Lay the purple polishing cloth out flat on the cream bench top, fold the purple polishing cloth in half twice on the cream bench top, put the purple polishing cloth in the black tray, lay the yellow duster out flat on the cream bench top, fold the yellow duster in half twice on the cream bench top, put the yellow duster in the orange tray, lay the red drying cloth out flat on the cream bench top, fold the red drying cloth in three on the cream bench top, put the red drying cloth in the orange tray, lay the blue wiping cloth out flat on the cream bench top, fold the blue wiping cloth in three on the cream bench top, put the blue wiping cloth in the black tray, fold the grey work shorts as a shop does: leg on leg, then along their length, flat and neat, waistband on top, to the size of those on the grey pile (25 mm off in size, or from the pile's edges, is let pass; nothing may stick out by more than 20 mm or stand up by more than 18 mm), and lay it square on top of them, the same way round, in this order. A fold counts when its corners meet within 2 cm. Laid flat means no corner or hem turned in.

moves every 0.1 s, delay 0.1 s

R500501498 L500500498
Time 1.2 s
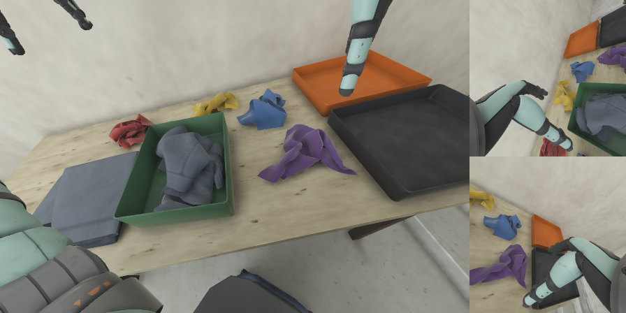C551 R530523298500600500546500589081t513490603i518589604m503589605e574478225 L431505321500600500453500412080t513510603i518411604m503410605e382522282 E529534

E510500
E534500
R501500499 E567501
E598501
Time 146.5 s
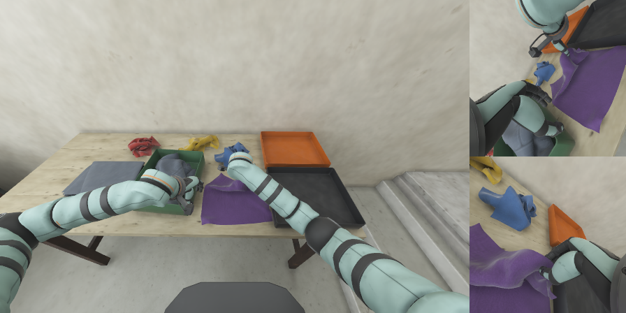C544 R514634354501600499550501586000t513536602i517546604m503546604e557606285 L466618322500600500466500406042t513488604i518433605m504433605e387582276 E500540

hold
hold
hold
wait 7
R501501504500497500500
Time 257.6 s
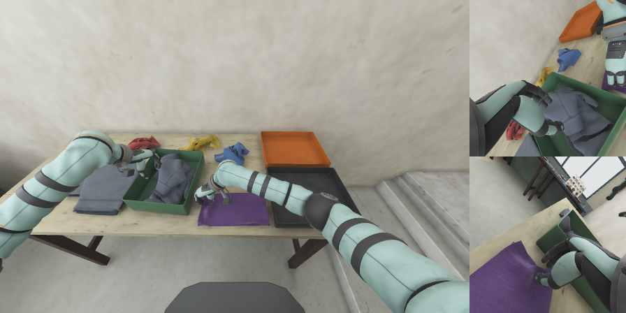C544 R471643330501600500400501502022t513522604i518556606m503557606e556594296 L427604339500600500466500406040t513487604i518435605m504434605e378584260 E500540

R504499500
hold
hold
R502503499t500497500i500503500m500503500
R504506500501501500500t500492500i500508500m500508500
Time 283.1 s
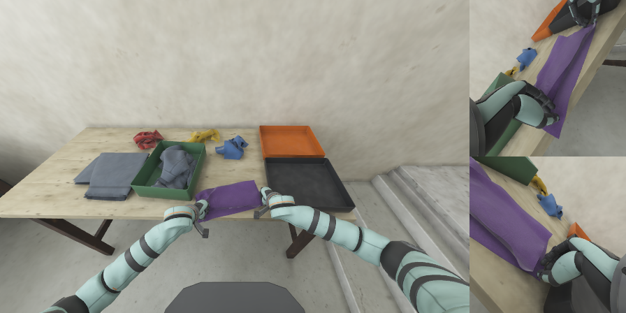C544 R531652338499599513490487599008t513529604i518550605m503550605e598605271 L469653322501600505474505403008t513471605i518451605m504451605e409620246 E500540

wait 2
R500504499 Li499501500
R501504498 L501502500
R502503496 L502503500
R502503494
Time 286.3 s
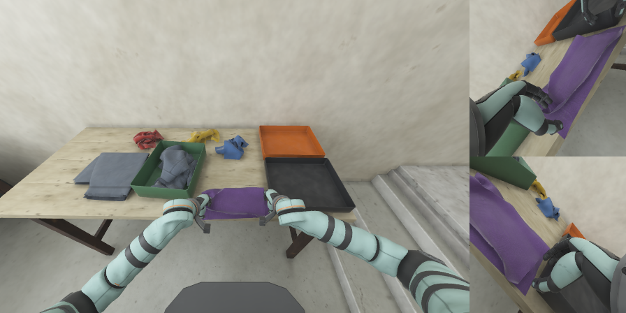C544 R533642328499599510489490599037t512514605i518563605m503563605e602605266 L471642321501600504474504403036t513485604i518437605m504436605e413621249 E500540

R490483492494496499500 L492483497497500501500
R492487493495497499500 L494487497
R494492495496498499500 L496492498
L498498498
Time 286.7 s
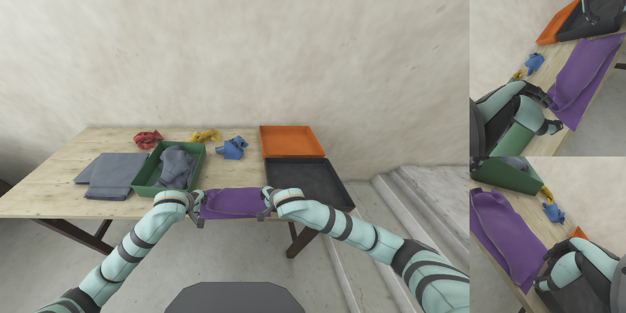C544 R529635325501600501483499598035t513515605i518563605m503563605e600603271 L468634320500600501474501403036t513485604i518437605m504436605e412620251 E500540

L499501499
hold
hold
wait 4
L500507499499498500500
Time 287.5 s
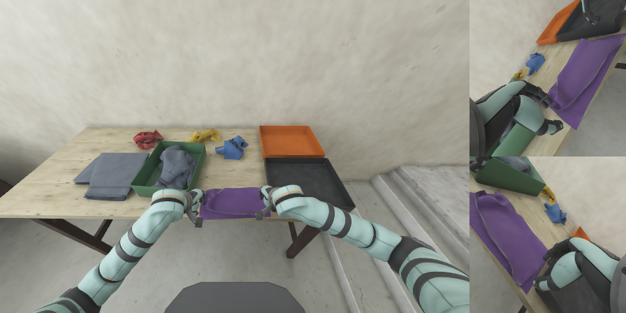C544 R528634324501600500482501598035t513515605i518563605m503563605e600602272 L467633320500600501474501403036t513485604i518437605m504436605e412620251 E500540

L500512498498496500500
L502516498498494500500
L503521498498493501500
L503523497498493500500
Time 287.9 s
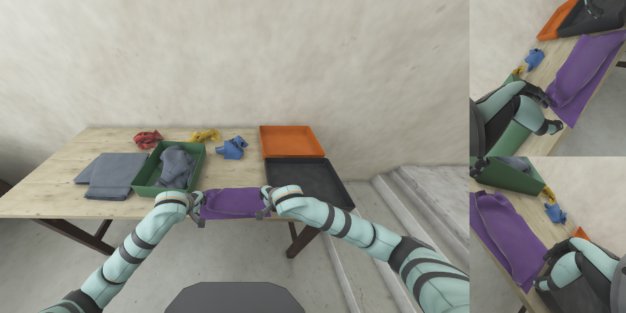C544 R528634324501600500482501598035t513515605i518563605m503563605e600602272 L468637320500600499480498402036t513485604i518437605m504436605e414621249 E500540

L502523497498493500500
L502522497498494500500
L502520497499496500500e501501496
L500516498
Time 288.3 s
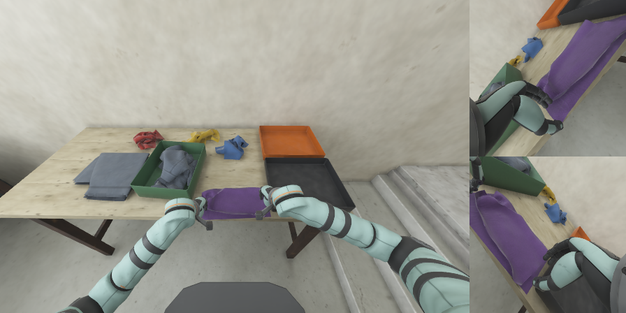C544 R528634324501600500482501598035t513515605i518563605m503563605e600602272 L469646319500600495490495401036t513485604i518437605m504436605e417623246 E500540

L499513499500499501500
L500510499
L501508499
hold
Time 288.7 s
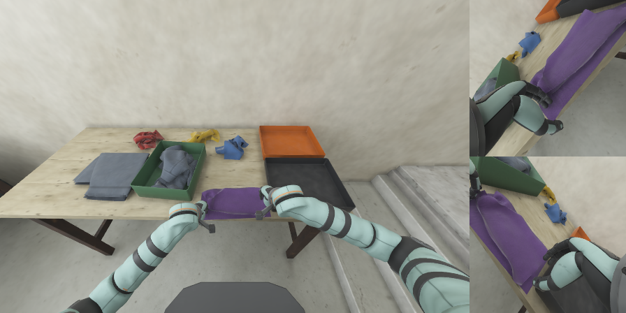C544 R528634324501600500482501598035t513515605i518563605m503563605e600602272 L469652319499600495492494400036t513485604i518437605m504436605e417623245 E500540

hold
hold
Lm499500500
hold
L500503499
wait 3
L500503496
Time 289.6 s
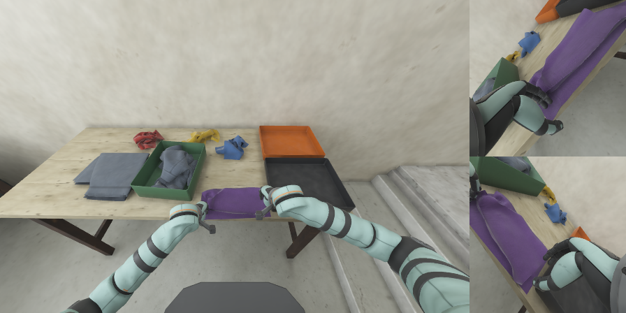C544 R528634324501600500482501598035t513515605i518563605m503563605e600602272 L469652319499600495492495400035t513485604i517437605m503437605e417623245 E500540

L500503494i501500500m501501500
L500502493
L500502493
hold
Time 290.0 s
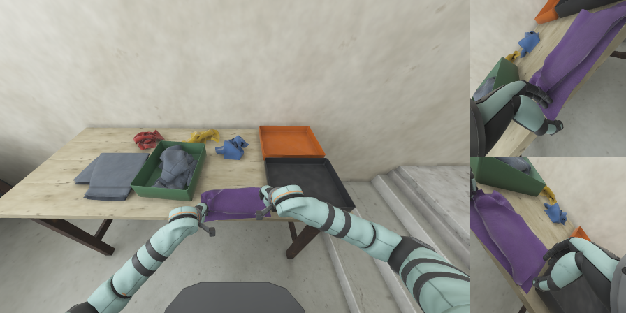C544 R528634324501600500482501598035t513515605i518563605m503563605e600602272 L469652317499600495492495400035t513485604i518436605m504437605e417624244 E500540

Lm500499500
L500503499
Li499500500
hold
L500502499i499501500
R499503499500501500500 L500499499m499500500
R497504499500502501500 L500495500
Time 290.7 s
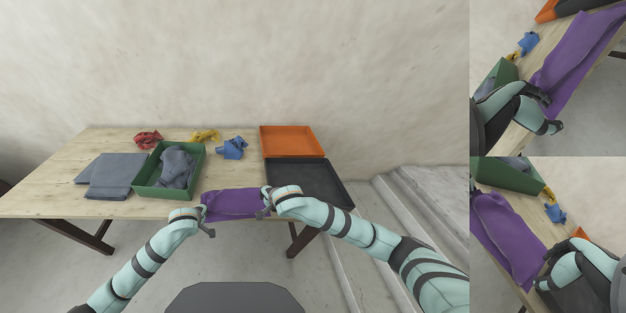C544 R528634324501600500482501598035t513515605i518563605m503563605e600602272 L469652316499600495492495400036t513485604i517437605m504437605e416624243 E500540

R495505498500503501500 L500491499
R494505498500504500500 L500488498
R494506499500504500500 L500487499
R493507499500504501500 L500488501500501500500
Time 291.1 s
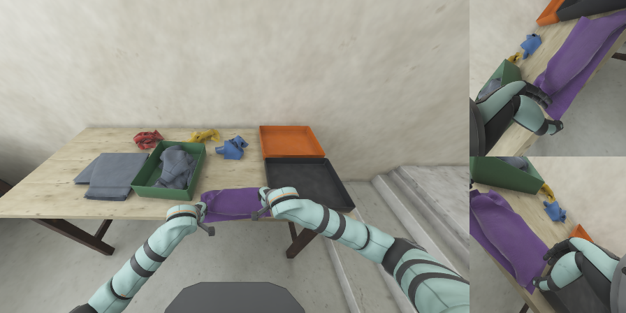C544 R526635324500600499487501599035t513515605i518563605m503563605e597605272 L469647316499600495492495400035t513485604i517437605m503437605e418624243 E500540

R493510498501504500500 L501492506501506499500
R491512498501505500500 L503497510502511499500
R489513498500505500500 L503499513503513499500
R490512498500504500500 L503500514503514499500
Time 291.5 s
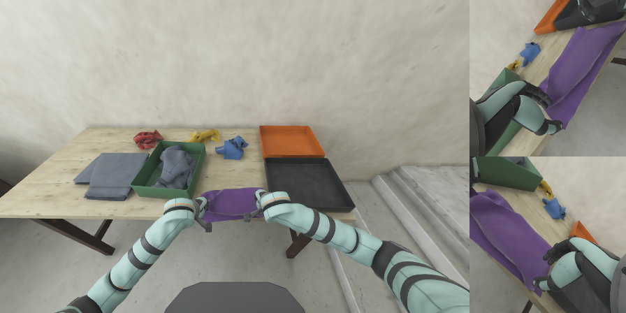C544 R522639323500600500494500600035t513515605i518563605m503563605e592608272 L470643319499600497481497402035t513485604i517437605m503437605e416623247 E500540

R492510498500503500500 L503501511502511499500
R495509498500503500500 L502501507502508499500
R497505498
L500501500
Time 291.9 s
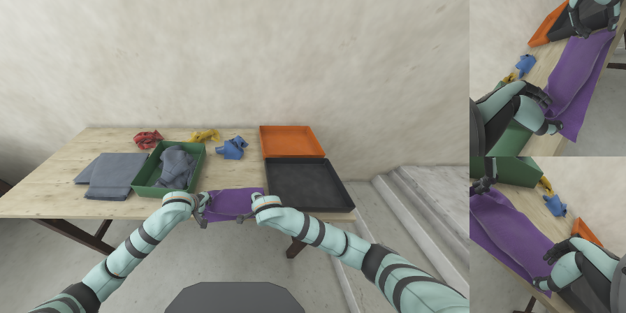C544 R519643323500600499499501600035t513515605i518563605m503563605e588611271 L471643324500600500466500406035t513485604i517437605m503437605e412620252 E500540

hold
hold
R500505501t500499500i500501500m500501500 L500505501500501500500t500499500
R499508502 L499508502500502500500m501501500
R499511503e501497504 L498511503500504500500
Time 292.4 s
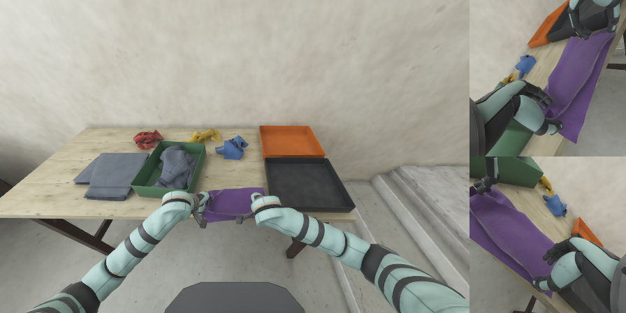C544 R519643323500600500499500600036t513515605i518563605m503564605e587611271 L471643324500600500465500406035t513485604i517437605m503437605e411619253 E500540

R498513504 L497513504500505501500
R499514504500499500500 L497513505500504501500
R499513503 L498512504500503500500
R500512500 L499511502
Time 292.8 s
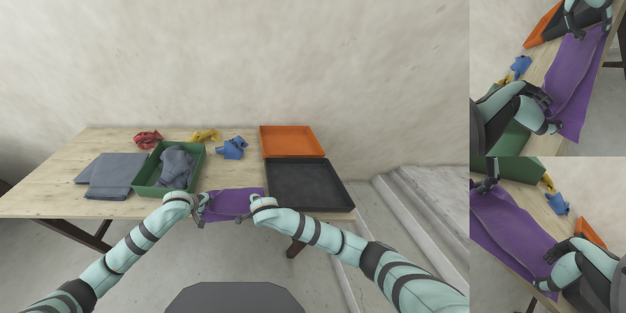C544 R518648325500600499499501600037t512515605i518564605m503564605e587611272 L470648326499600500460499408034t513484605i517437605m504437605e409618254 E500540

R500511499 L500510500500501500500
R500508499 L500508498i501500500
R501505499 L500506499m499500500
hold
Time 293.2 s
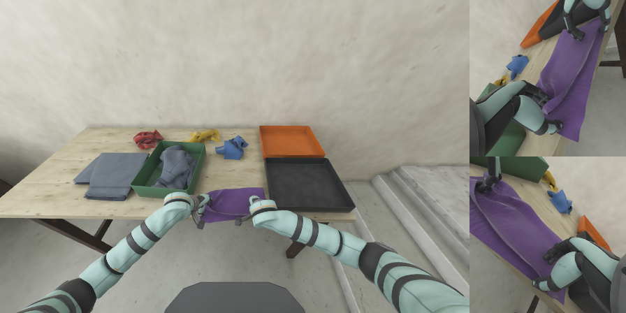C544 R518652325500600500498500600037t512515605i518564605m503564605e587611271 L470652327500600500458499409034t513484605i517437605m504438605e409618253 E500540

hold
hold
Rt500503500i500497500m500497500 Lt500497500i500502500m500502500
Rt500509500i500492500m500492500 Lt500492500i500508500m500508500
Rt500512500i500488500m500488500 Lt500488500i500511500m500511500
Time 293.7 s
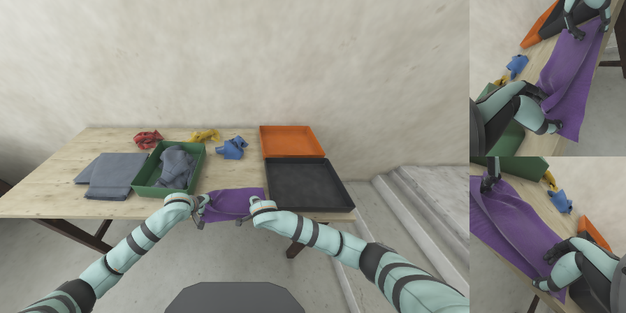C544 R518653325500600500498500600034t513516605i518562605m503563605e587611271 L470652327500600500458500409031t513483605i518439605m503439605e409618253 E500540

Rt500512500i500488500m500488500 Lt500489500i500511500m500511500
Rt500502500i500498500m500499500 Lt500497499i500502500m500501500
Rt501506498i500496499m501498499 Lt501493498i500505499m500502500
Rt501508497i500494498m501497498 Lt501492497i500505498m500502499
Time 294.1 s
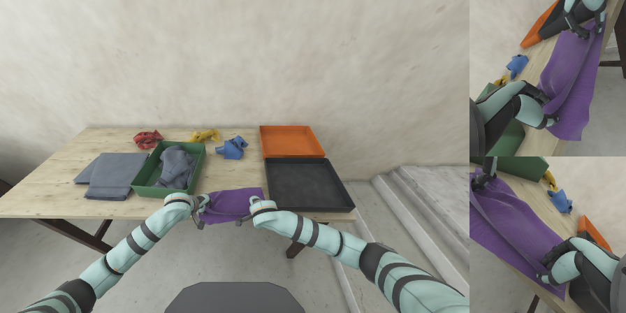C544 R518653325500600500498500600014t513526605i518552605m503553605e587611271 L470652327500600500458500409011t513472604i518448605m503448605e409618253 E500540

Rm500495499 Lt500493498
Rt500505499i500497499 Lt499504502i500499501m500501501
Rt499495502i500502501m500500501 Lt499506502i500497501m500499501
Ri500504501m500502501 Lt500499500i500501500m500501500
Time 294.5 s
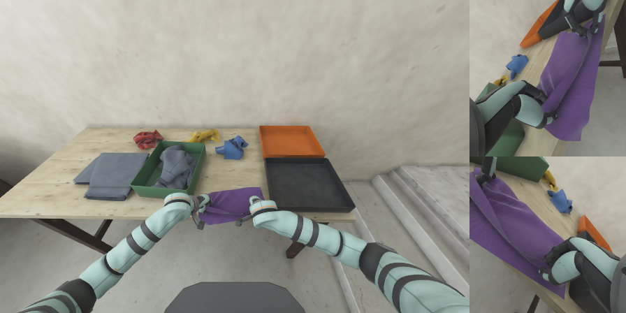C544 R518652325500600500498500600002t513534602i518547604m503549604e587611271 L470652327500600500458499409005t513469604i518452604m503450605e409618253 E500540

Rt500499500i500500501m500499500 L500502499t501493498i500504499m500503499
R500501499t501506498i500496499m500498499 L500501499t500500501i500499501m500502500
Lt500501500m501500500
Rm500498500 Lt500496499i500501500m500501500
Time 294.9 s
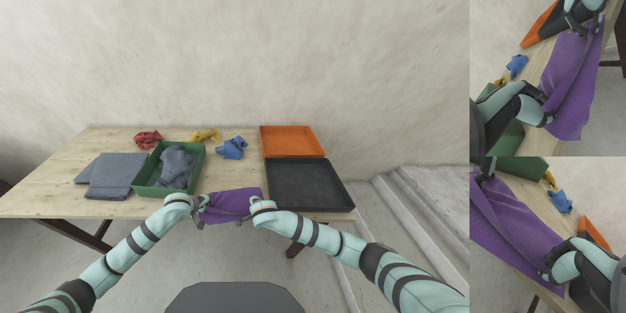C544 R518652325500600500498500600002t513533603i518546604m503548604e587611271 L470652327500600499458499409003t513468604i518453605m503452605e409618253 E500540

Rt500502500m500499500 Lt500493498i500504499m500502499
hold
Rm500499500
Rt500502500i500498500 Lm500502500
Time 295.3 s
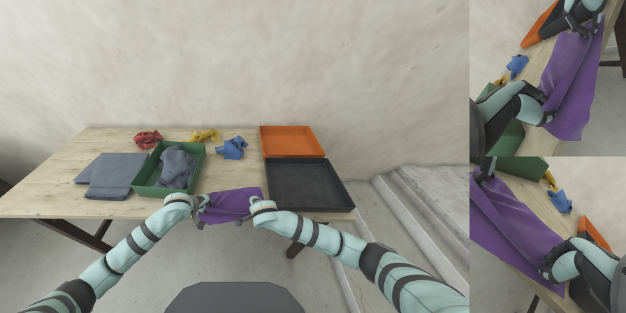C544 R518652325500600500498500600000t514535603i518546604m503547604e587611271 L470652327500600500458499409000t513465603i518453605m503453605e409618253 E500540

hold
Rt500503499
Ri499497499m500498500 Li499504499
Lm500502499
Lt500495498
Rt500504499i500497499
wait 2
R500497502i500496499 L500497502500498500500
R501493504m500498499 L500493504500497500500
R501493504 L500492504501496500500
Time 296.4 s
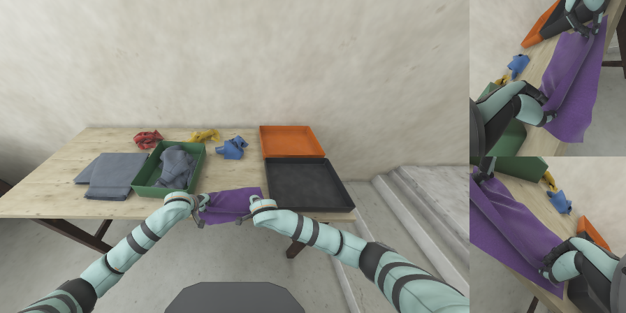C544 R518651326500600500498500600000t513535603i518545605m503546605e587611272 L470651327500600499460499408000t513465603i517454605m503454604e409618254 E500540

R501494504 L500492504501496500500
R500493503 L499492503500496500500
R499493503 L499493503500496500500t501496499
R499495502 L500496502
